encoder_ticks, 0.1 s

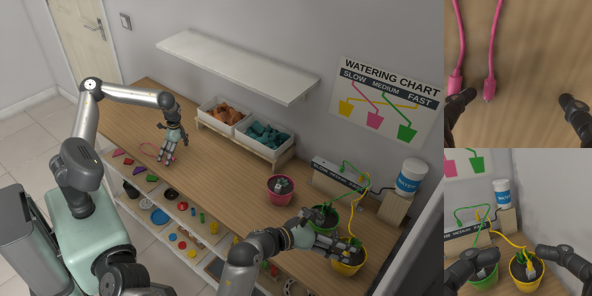R joints 134 83 -100 121 -58 -30 -146, 619 -436 293, 97 -13 -23, -13 -99 0, 36, tips 0 -28 129, 23 103 129, 0 26 131, -23 102 129. L joints 141 47 -139 105 -74 29 -18, 507 343 30, 0 0 -100, 92 40 0, 100, tips 0 60 145, 23 -102 129, 0 -58 147, -23 -102 129. Torso joints 508. Base. Camera 86 -764 1107, 38 63 -68, 85 -53 -3
3574,2995,913,3424,1390,1709,385,36,0,-28,129,23,103,129,0,26,131,-23,102,129,3653,2580,465,3248,1208,2377,1842,100,0,60,145,23,-102,129,0,-58,147,-23,-102,129,508,0,0,2048

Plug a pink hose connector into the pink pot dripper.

3574,2995,913,3424,1390,1709,385,37,0,-29,129,23,103,130,0,26,131,-23,102,129,3642,2586,465,3254,1217,2363,1849,100,0,60,145,23,-102,130,0,-58,147,-23,-102,129,508,0,0,2048
